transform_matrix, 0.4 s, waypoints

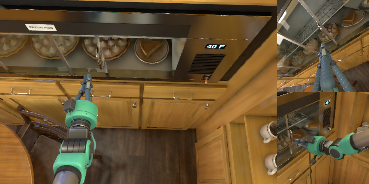R 845 37 532, 95 4 -31, 5 -100 2, 2. Camera 488 -158 1349, 35 0 -94, 3 -100 1
matrix: 0.311 0.051 0.949 0.845 0.039 -0.998 0.041 0.037 0.950 0.024 -0.312 0.532; gripper: 0.002

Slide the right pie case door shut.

matrix: 0.173 0.058 0.983 0.865 0.012 -0.998 0.057 0.051 0.985 0.002 -0.174 0.522; gripper: 0.000
